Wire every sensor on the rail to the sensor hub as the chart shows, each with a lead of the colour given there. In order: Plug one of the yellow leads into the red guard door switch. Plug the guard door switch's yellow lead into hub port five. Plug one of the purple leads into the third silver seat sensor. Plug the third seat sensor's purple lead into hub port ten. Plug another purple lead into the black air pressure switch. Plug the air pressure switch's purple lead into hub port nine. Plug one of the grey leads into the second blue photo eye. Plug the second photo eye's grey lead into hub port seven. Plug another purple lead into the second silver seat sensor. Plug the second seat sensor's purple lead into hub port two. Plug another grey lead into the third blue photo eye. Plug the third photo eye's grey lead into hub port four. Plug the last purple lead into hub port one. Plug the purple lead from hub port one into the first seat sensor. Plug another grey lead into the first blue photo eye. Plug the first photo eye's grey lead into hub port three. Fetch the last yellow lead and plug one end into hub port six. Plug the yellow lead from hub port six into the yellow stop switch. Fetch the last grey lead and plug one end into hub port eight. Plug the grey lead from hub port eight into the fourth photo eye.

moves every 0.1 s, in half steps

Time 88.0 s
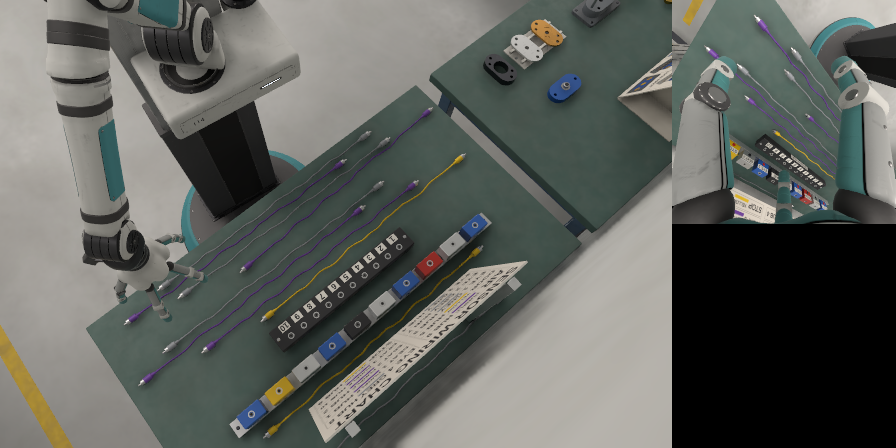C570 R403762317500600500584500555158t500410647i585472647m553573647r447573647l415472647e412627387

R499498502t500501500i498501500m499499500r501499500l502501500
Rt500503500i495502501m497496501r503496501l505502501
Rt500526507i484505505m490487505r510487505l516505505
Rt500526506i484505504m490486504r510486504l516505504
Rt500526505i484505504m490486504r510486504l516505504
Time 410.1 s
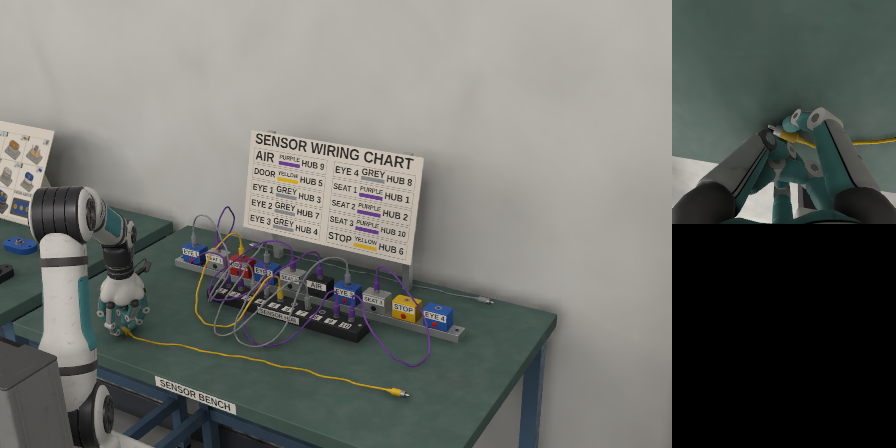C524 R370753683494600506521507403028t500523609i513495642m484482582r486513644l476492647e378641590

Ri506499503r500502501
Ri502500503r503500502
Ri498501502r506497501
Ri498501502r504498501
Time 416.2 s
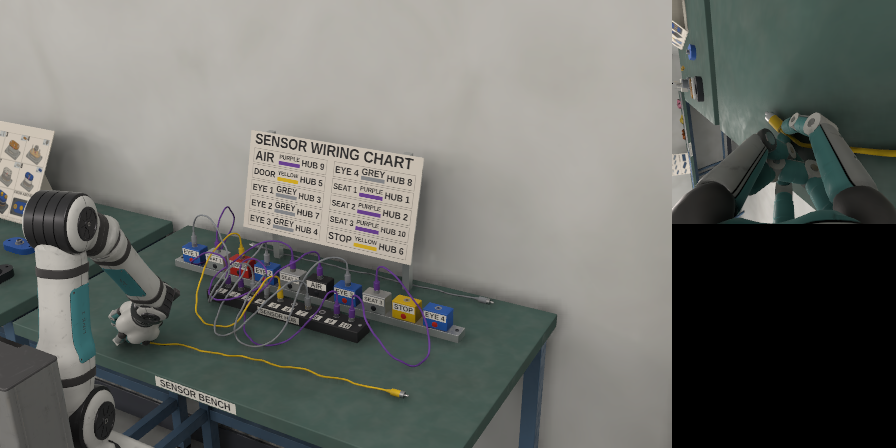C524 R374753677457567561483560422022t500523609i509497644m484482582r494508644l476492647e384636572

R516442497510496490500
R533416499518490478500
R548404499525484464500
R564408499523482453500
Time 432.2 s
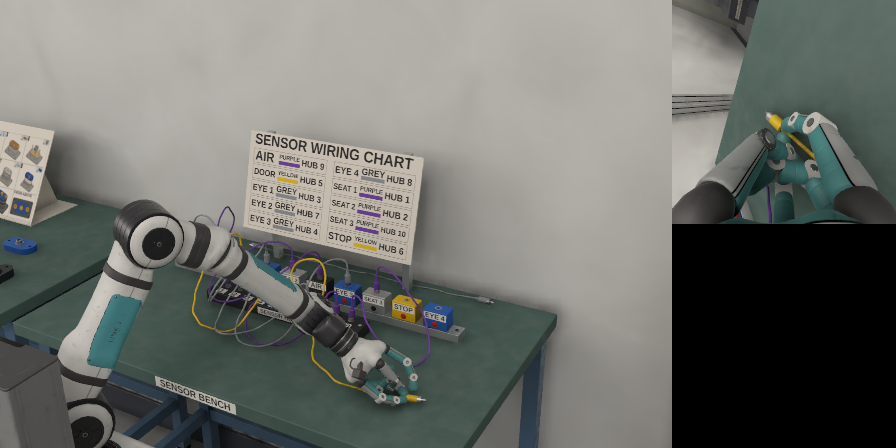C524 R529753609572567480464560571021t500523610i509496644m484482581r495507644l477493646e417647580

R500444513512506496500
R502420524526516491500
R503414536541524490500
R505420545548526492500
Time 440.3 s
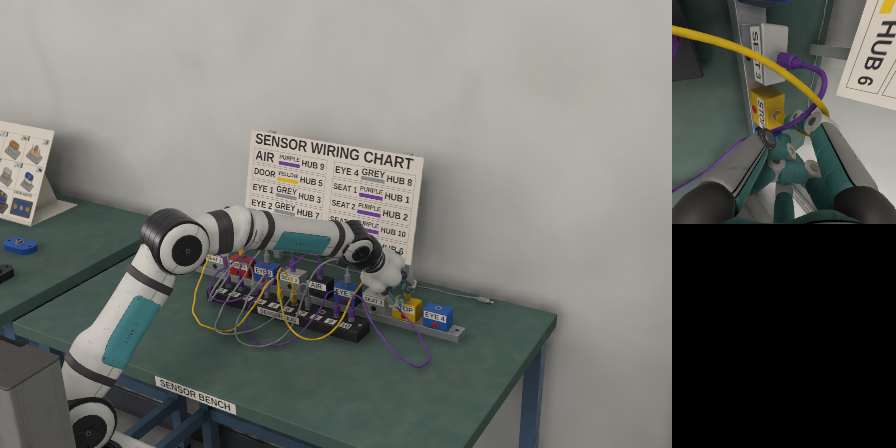C524 R533730679543573553588452495025t500523610i513495647m484482582r492511646l477493646e424653589

R443444436476468483500
R449452431468460483500
R459468430465456482500
R468480433463454483500
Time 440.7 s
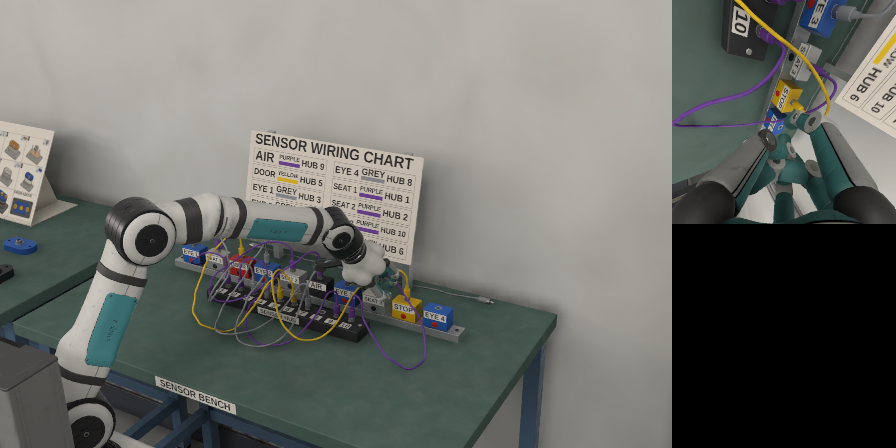C524 R520719664540578548577443529024t500523609i513495647m484482582r492511646l477493646e413644579

R474486436463454483500
R475488438463454483500
R476488439463454486500
R476490439464454488500
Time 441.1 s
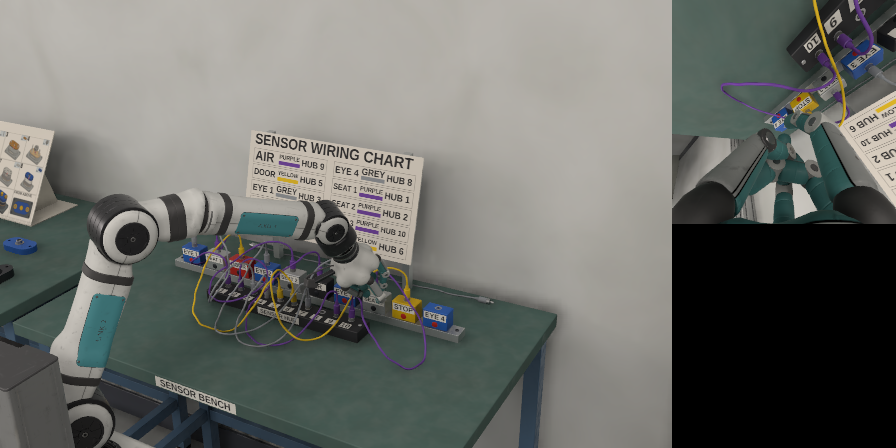C524 R514716650535585539552448567025t500523610i513495647m484482582r492511646l477493646e407641574

R478492438466454489500
R478490438465452492500
R475492438467452494500
R473490432468452495500
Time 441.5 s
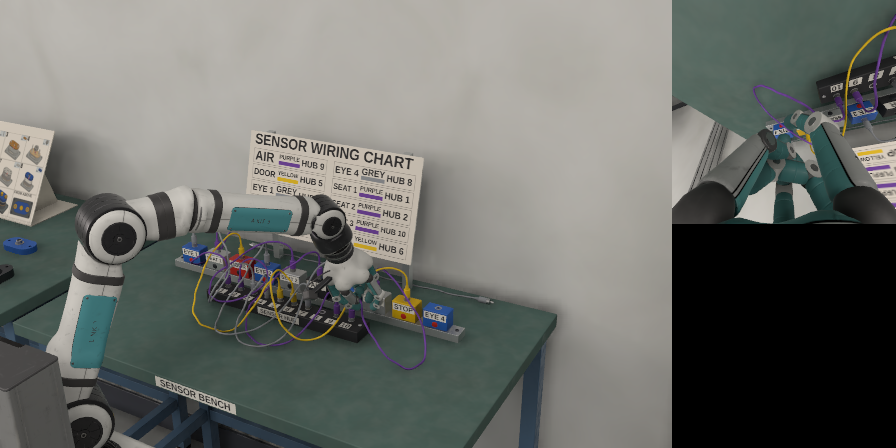C524 R510715638530591529524463590024t500523609i513495647m484482582r492511646l477493646e403639571

R472490428468454495500
R470490429470460498500
R470492432476468502500
R477492444484480503500
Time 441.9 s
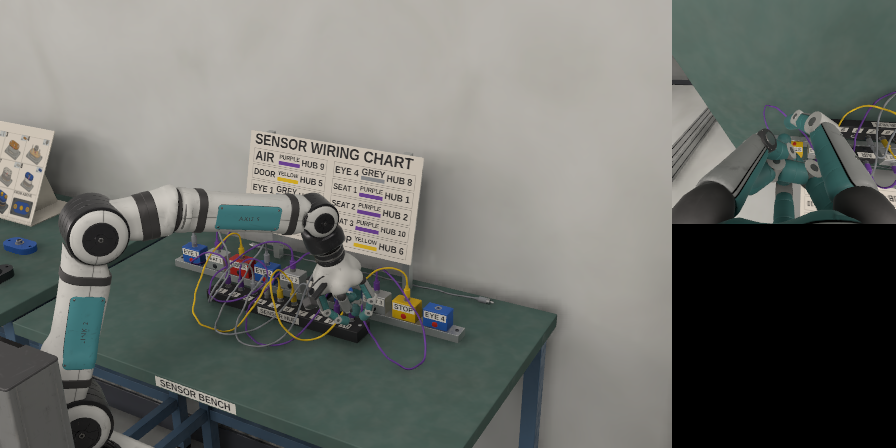C524 R503713621524596516489486598025t500523610i513495647m484482582r492511646l477493646e398637566

R483494460490490500500
R491496479496496501500
R496498493
hold
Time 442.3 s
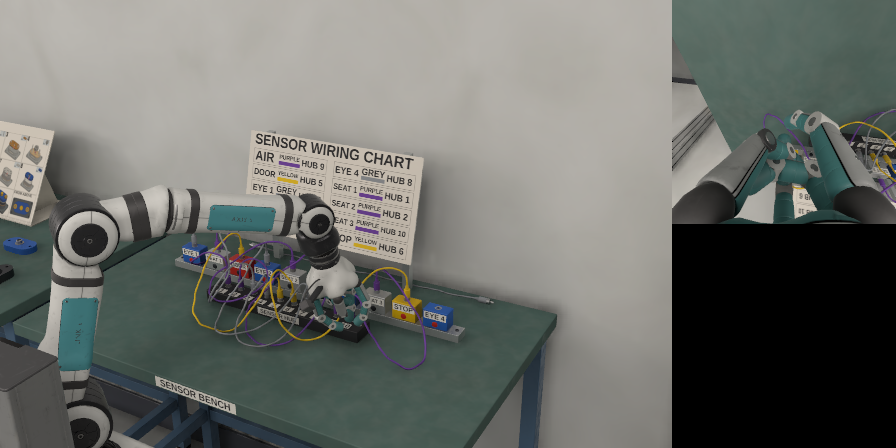C524 R500713615522597513485490598024t500523609i513495647m484482582r492511646l477493646e395637565

hold
hold
B505495500
B513487500
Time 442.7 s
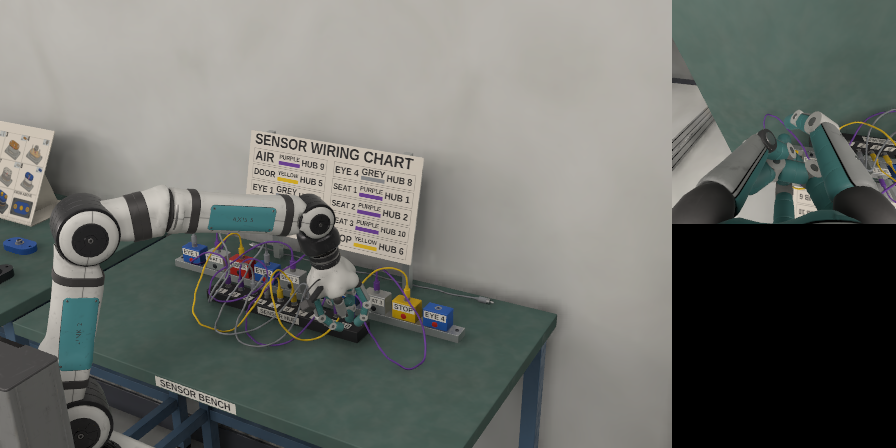C524 R501712615522597513485490598025t500523610i513495647m484482582r492511646l477493646e396637565

B522478500
B530469499
R506502501 B537463499
B542459500
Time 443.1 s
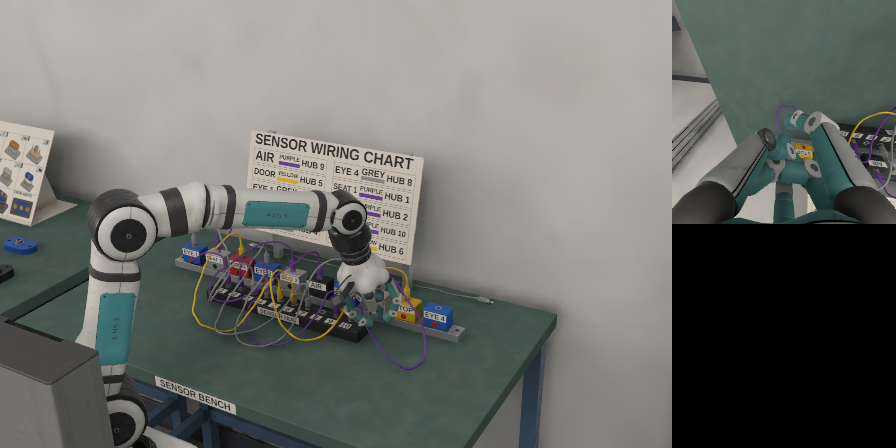C524 R519713619522597513485490598025t500523610i513495647m484482581r492511646l477493646e414637569

B544456500
B544455499
B542457499
B538461500
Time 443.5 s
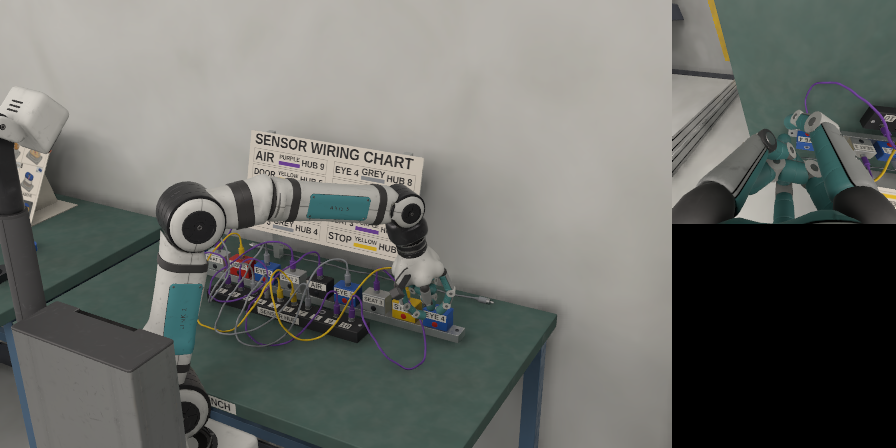C524 R546713626522597513485490598025t500523609i513495647m484482582r492511646l477493646e440637575

B533467500
B526474499
B518482499
B509492500
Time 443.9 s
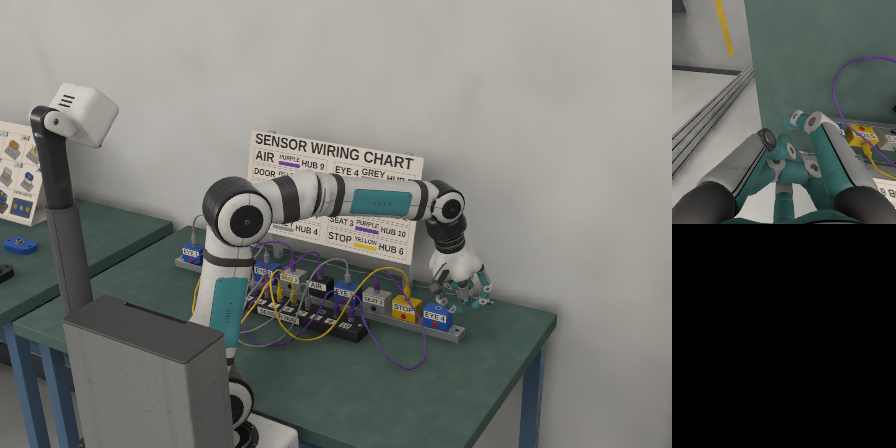C524 R562713629522597513485490598025t500523610i513495647m484482581r492511646l477493646e456637579

hold
hold
hold
hold
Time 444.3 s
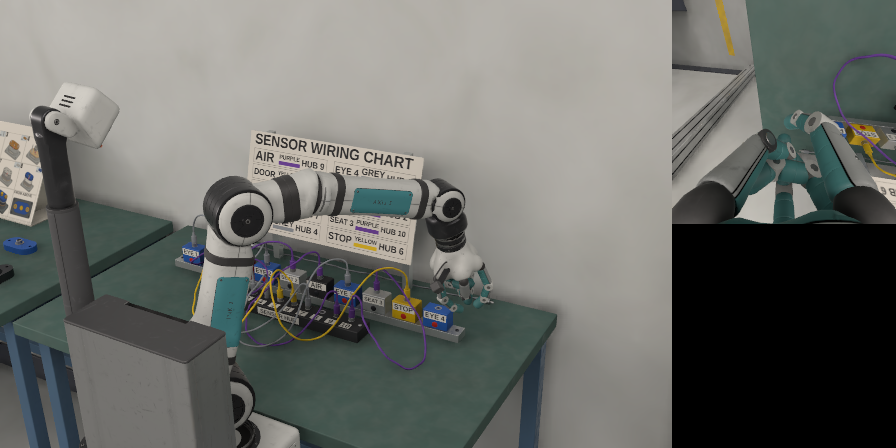C524 R562713629522597513485490598024t500523609i513495647m484482582r492511646l477493646e457637580

hold
hold
hold
R509498521500496500500
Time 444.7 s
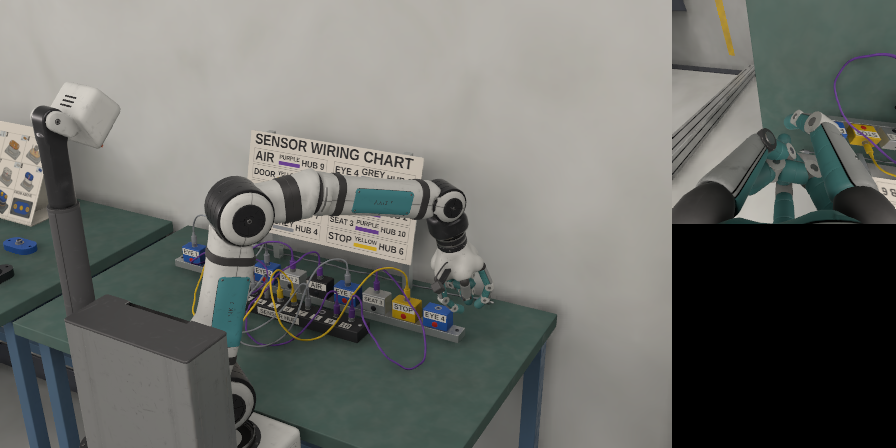C524 R562713630522597513485490598025t500523610i513495647m484482582r492511646l477493646e457637580

R522498549502490499500
R535500577502486496500
R543498597503482495500
R548498608503480495500
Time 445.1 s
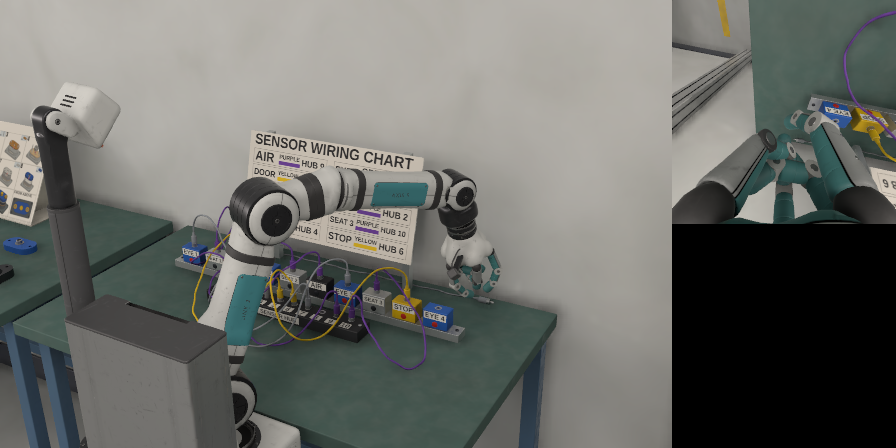C524 R571713649522596517473489596024t500523609i513495647m484482582r492511646l477493646e467640587

R549498610505478493500
R549498610506478492500
R546498610507480489500
R542504611507480489500
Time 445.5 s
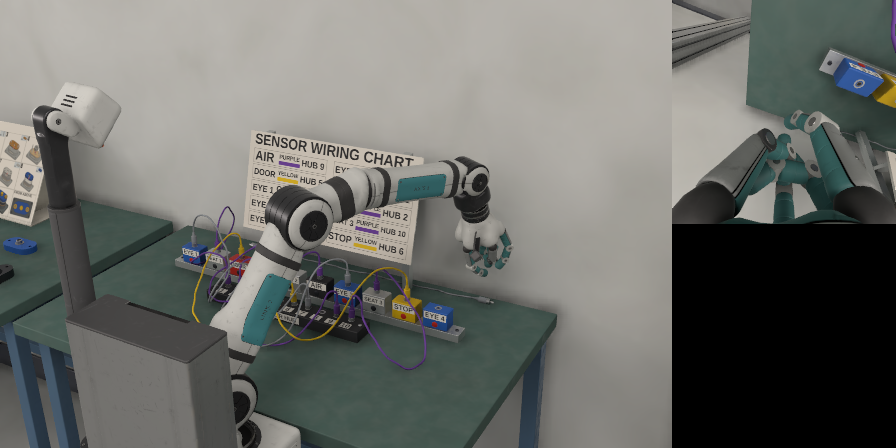C524 R581713674525594523458489590025t500523610i513495647m484482582r492511646l477493646e481649599

R536514610506478492500
R521536607505478496500
R502556600503480497500
R480572586498480501500
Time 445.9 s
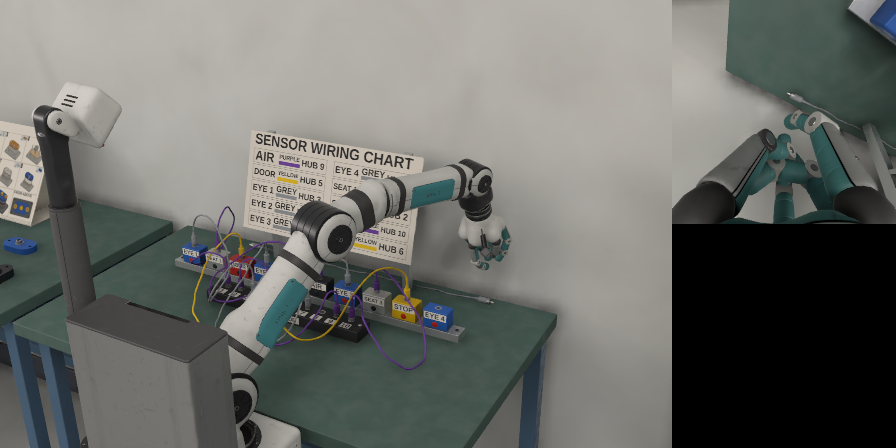C524 R584723697522593528444488582024t500523609i513495647m484482582r492511646l477493646e491662612

R466578569495482504500
R465572552497488505500
R469560538498494504500
R476542525
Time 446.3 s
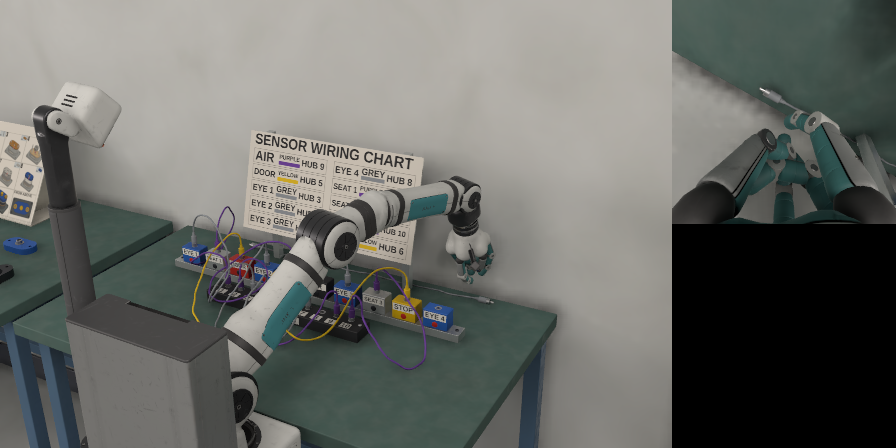C524 R578737707517595527438489578025t500523610i513495647m484482582r492511646l477493646e493670620

R484528516
R491512508
hold
R499498498
hold
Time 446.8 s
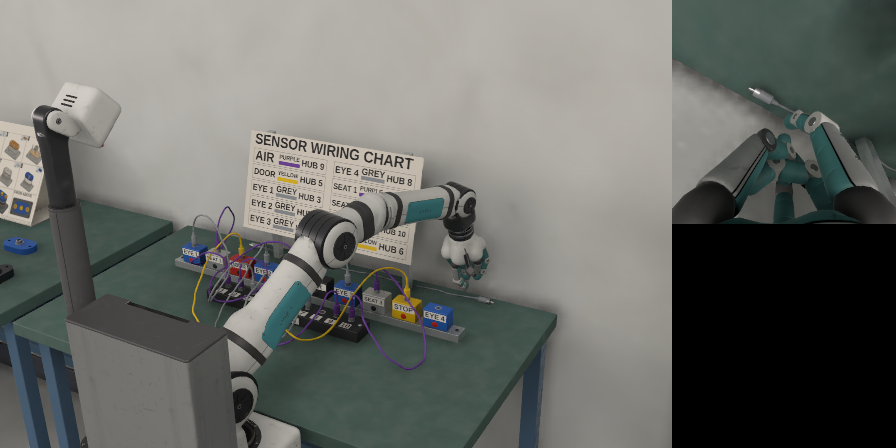C524 R576741710517595527438489578024t500523609i513495647m484482582r492511646l477493646e492671622

hold
Ri502500500r498502500
hold
hold
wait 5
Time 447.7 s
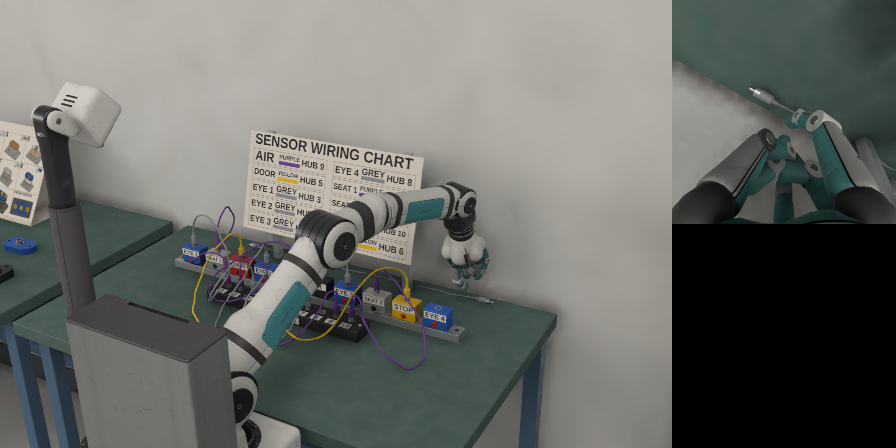C524 R576741710517595527438489578026t500523609i515495647m484482582r490513646l477493646e492671622

hold
R521508493500496500500
R544520487502494499500
R553536485500494500500
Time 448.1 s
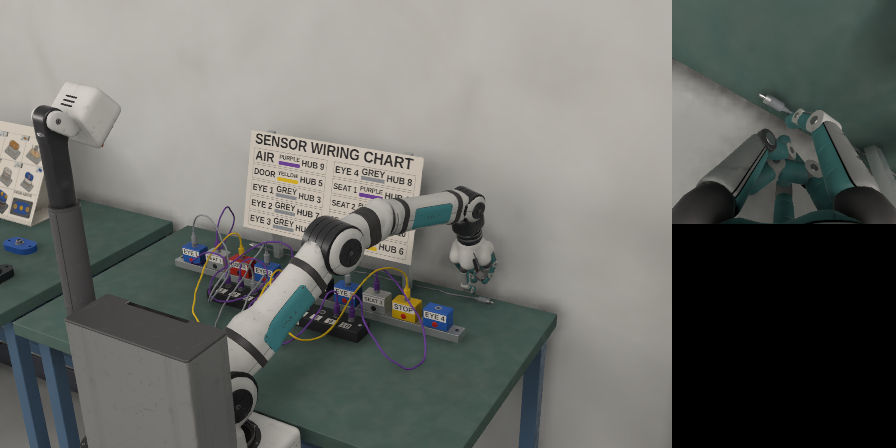C524 R582744708516595528436489576026t500523610i515495647m484482582r490513646l477493646e495674622

R548540486500492500500
R528540493
R509530495
R497516497
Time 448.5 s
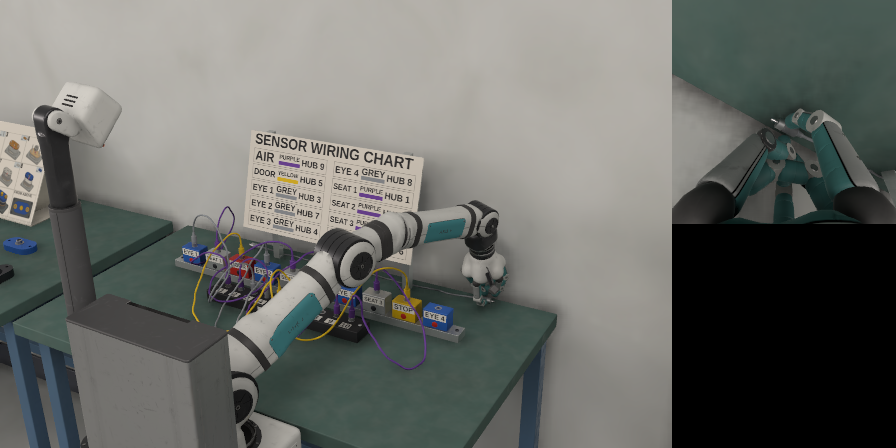C524 R587752707515595528434488574026t500523609i514496646m484482582r490513646l477493646e501682623

hold
Ri503498501
Ri504498501
Ri502499501r504495499
Ri495502500r508489492
Ri487504492r508489492
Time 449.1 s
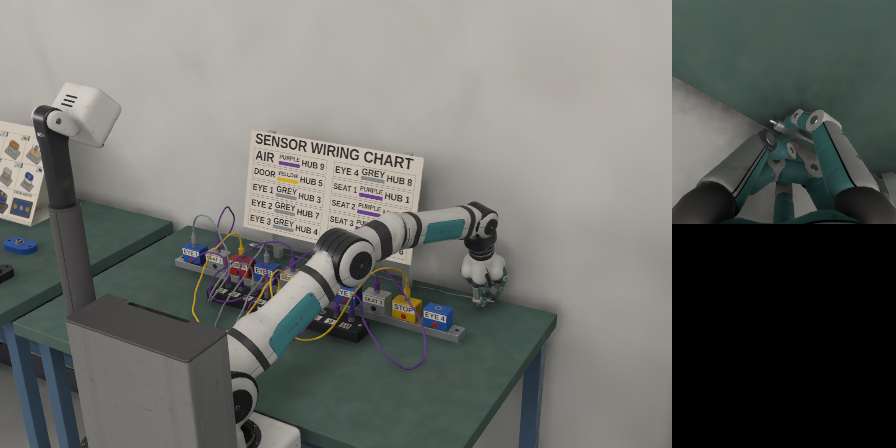C524 R587752707515595528434489574023t500523610i513496646m484482582r493509645l477493646e500681623

Rr509489491
Rr509490491
Rr510491491
hold
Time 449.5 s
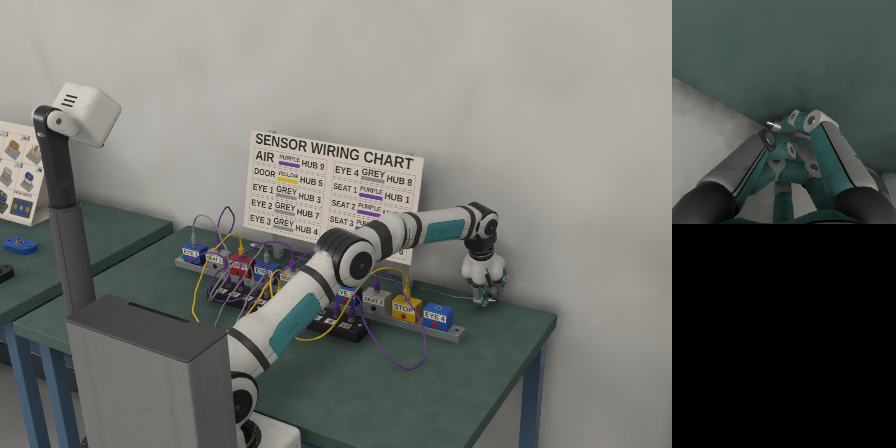C524 R587752707515595528434489574022t500523609i510494644m484482582r493507643l477493646e500681623

Ri491506494
hold
Ri492507494
hold
hold
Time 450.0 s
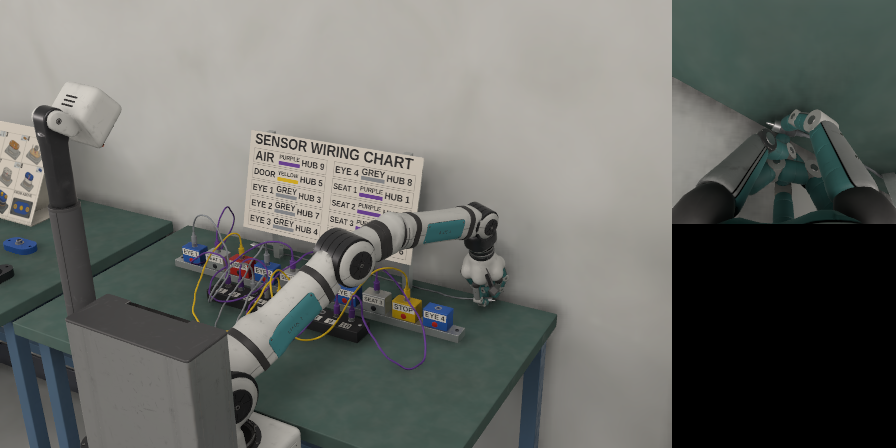C524 R587752707515595528434489574022t500523610i510494644m484482582r493507643l477493646e500681623

R499470498
R499438498502500499500
R500406497506500492500
R502388493510500487500
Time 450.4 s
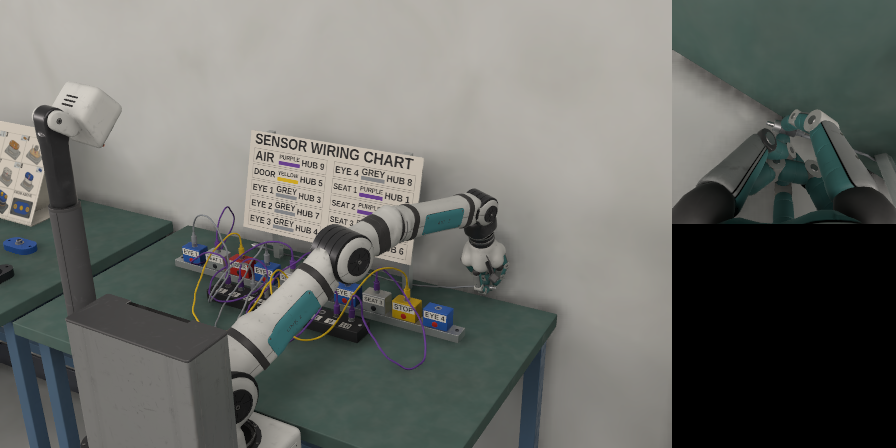C524 R587741707517594530433489574022t500523609i511494644m484482582r493507643l477493646e499677621

R512378483512504483500
R525380474515508480500
R539386465518510478500
R547390459518510475500
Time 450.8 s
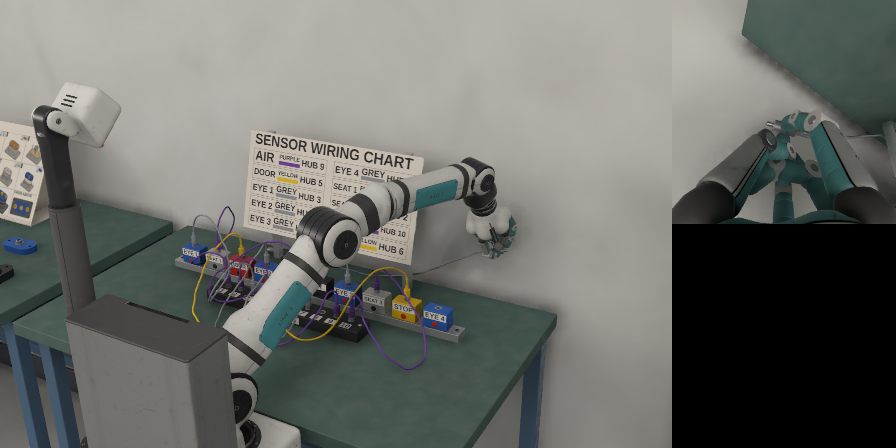C524 R592718703530588538435490575022t500523609i511494644m484482582r493507643l477493646e493665614

R551392458520512473500
R551392458521512472500
R548392458520512471500
R544388462520510468500
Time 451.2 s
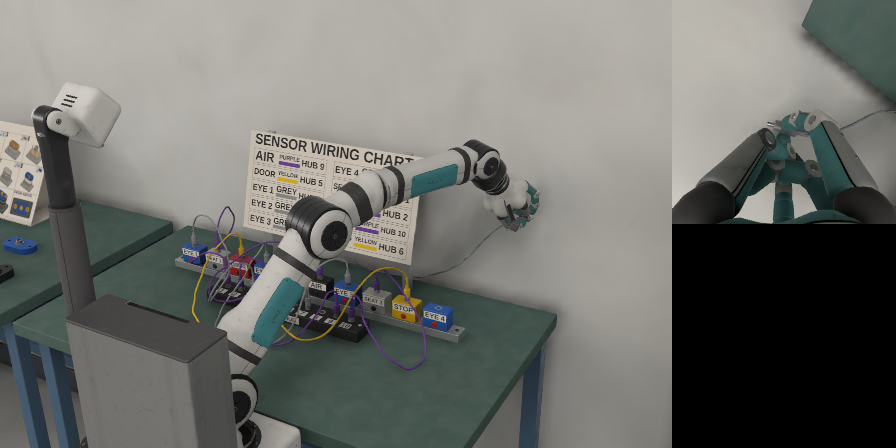C524 R605691694553571547440492580022t500523610i511494644m484482581r494507643l477493646e489657606

R539386468520510468500
R534382472520508468500
R528380474520508468500
R523380478519506469500
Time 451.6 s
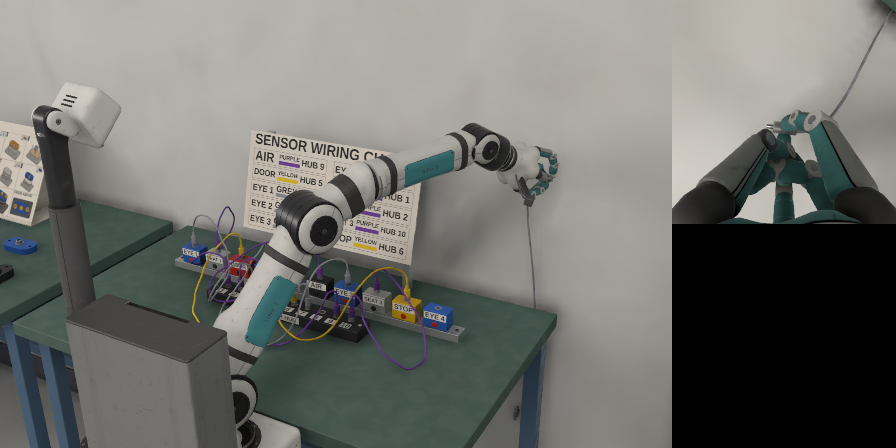C524 R613665688570548552444493582021t500523609i511493644m484482582r495508643l477493646e485652600

R517384483518504472500
R514390483515504474500
R515394480514506476500
R515398477512506477500
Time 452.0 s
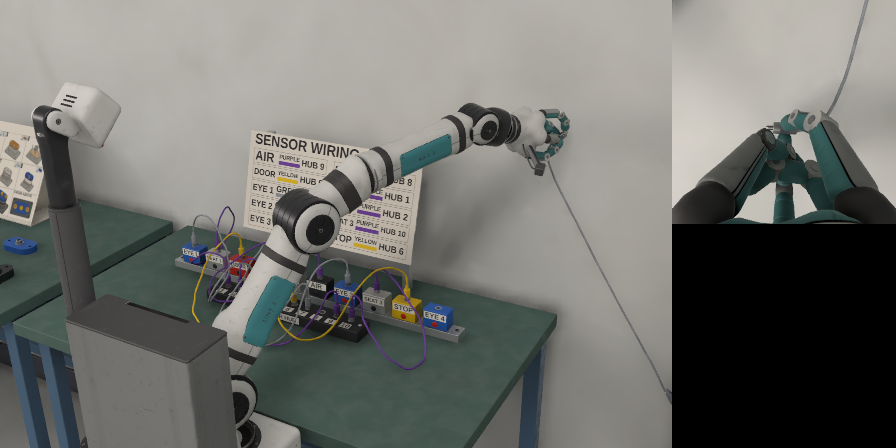C524 R617640684580528554445495584021t500523610i510493644m484482581r495508642l477493646e484651599

R512408474510504481500
R511420473509504485500
R509432470508504488500
R508440465505504491500
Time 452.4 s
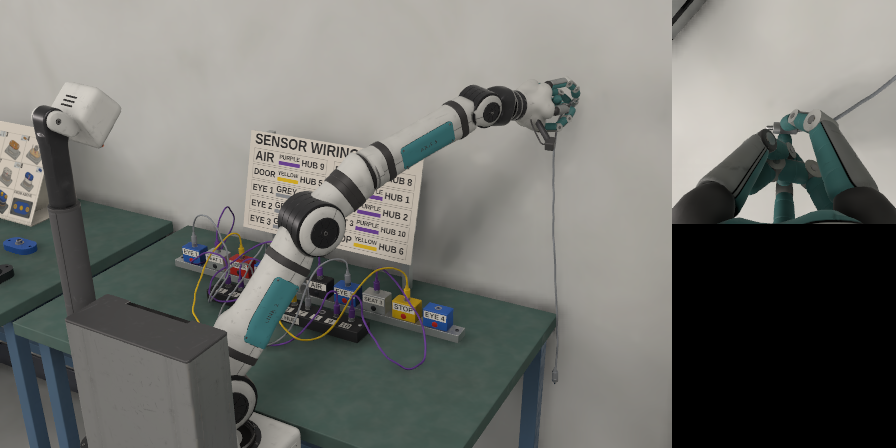C524 R620622678584515553447495585021t500523609i510493644m484482582r495508642l477493646e486652598

R501446457504506492500
R494452448503506495500
R481456433502508499500
R468460417497508503500
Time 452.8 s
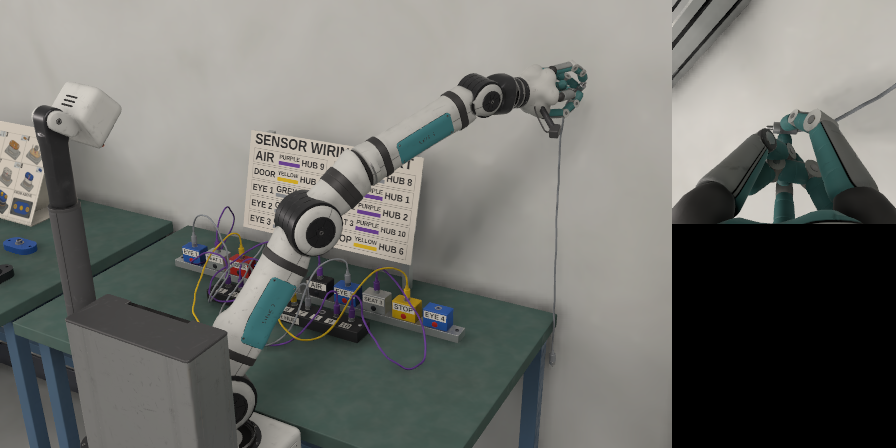C524 R620611667587511549451496587021t500523610i510493644m484482582r495508642l477493646e484649594

R452468404495510507500
R442476395493510511500
R434482391493512514500
R434486391493512514500
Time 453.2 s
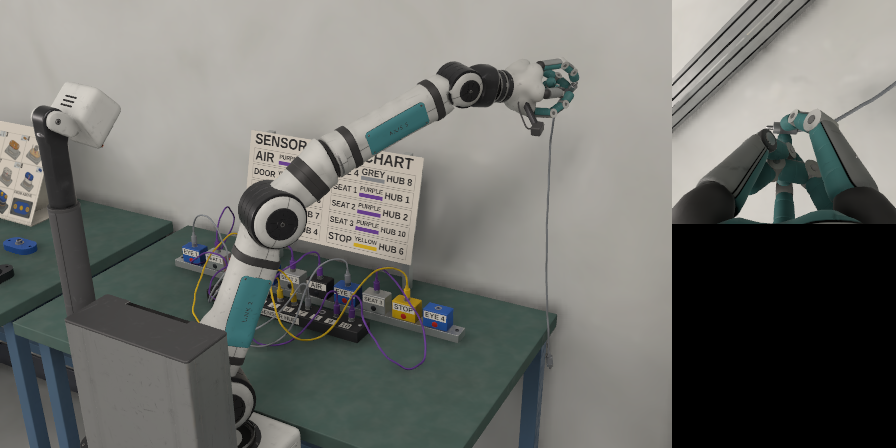C524 R608606645589518542458496591021t500523609i510493644m484482582r495508642l477493646e468640584

R434488391491512515500
R434490391491514515500
R434490391493514516500
R434490391494516518500
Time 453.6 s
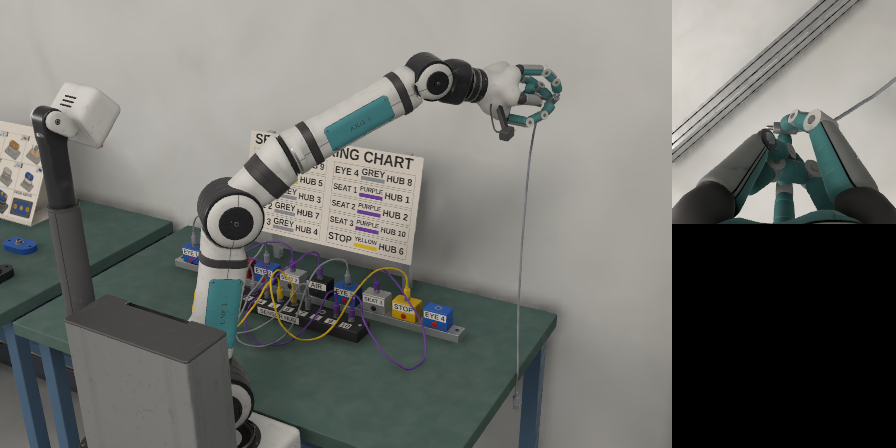C524 R593605621590530532467497594021t500523610i510493644m484482582r495508642l477493646e452636576

R437490392492518519500
R437490392492518519500
R438490393494518521500
R440490399494518521500
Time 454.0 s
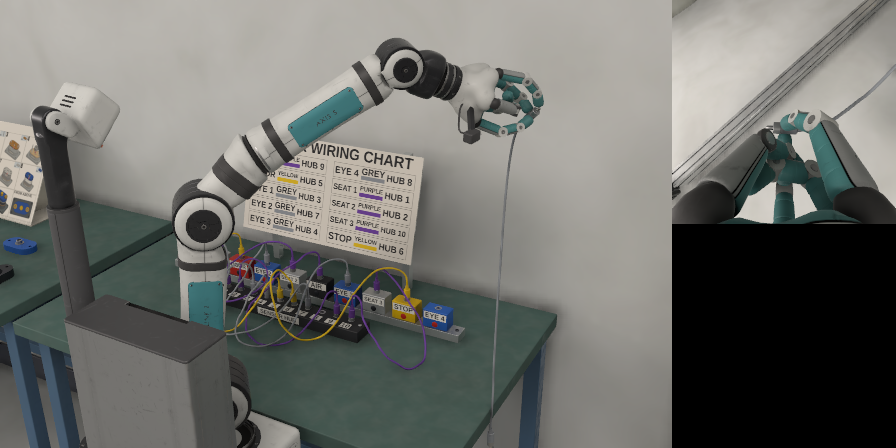C524 R581603600589541520478498598021t500523609i510493644m484482582r495508642l477493646e442635573

R449490413495518519500
R457494426497516515500
R471496446497512513500
R481496464498508510500
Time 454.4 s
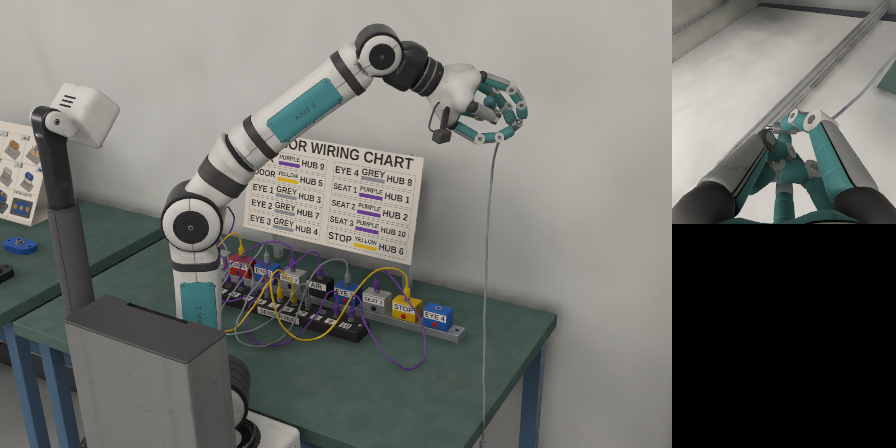C524 R569602580584553508491499600021t500523610i510493644m484482582r495508642l477493646e440635572

R493498482499506506500
R498498494
hold
hold
